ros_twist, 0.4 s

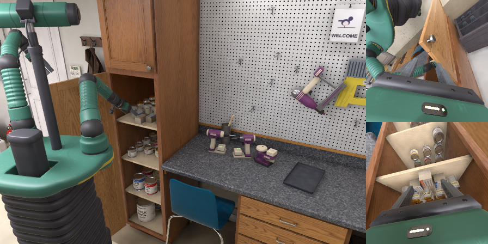R 725 -116 1268, 67 -22 -71, 31 95 0, 84. L 426 266 1634, 16 -54 -83, 96 27 1, 57. Base. Camera -1032 -892 1989, 90 20 -39, 21 -98 -2

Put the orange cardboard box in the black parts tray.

right_twist: {linear: {x: 0.012, y: 0.005, z: -0.005}, angular: {x: 0.00, y: -0.02, z: -0.01}}
right_gripper: {position: 0.081}
left_twist: {linear: {x: 0.001, y: -0.007, z: 0.002}, angular: {x: -0.01, y: -0.01, z: 0.05}}
left_gripper: {position: 0.057}
cmd_vel: {linear: {x: 0.000, y: 0.000}, angular: {z: 0.000}}
